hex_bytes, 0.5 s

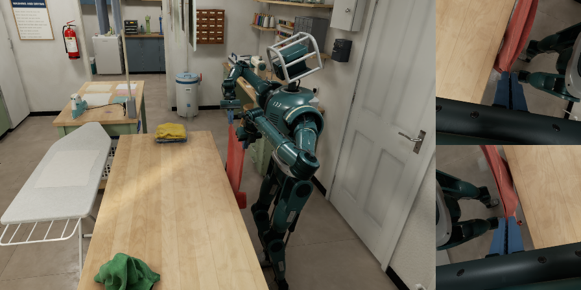R 88 640 1540, 6 90 -43, -100 3 -7, 2. L 143 636 1237, -10 90 42, 96 -3 29, 2. Base. Camera 1790, 1 46 89, 100 -2 0

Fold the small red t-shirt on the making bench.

7A081F8CD80F7F180EFFF7957F38E28017F97F2FFF800800800
